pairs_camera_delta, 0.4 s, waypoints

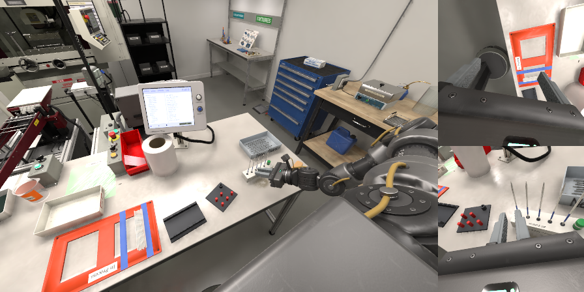R 188 120 761, -74 -3 67, 56 -57 60, 16. L -535 251 276, 0 72 69, -2 -69 72, 110. Base. Camera 721, 0 -73 -69

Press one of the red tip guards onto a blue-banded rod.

R: position x=-47 y=+32 z=-22 rotation rx=-13.2 ry=+9.0 rz=-22.7 | L: position x=-1 y=+0 z=+0 | base forward=+0 left=+0 turn_left=+0.0
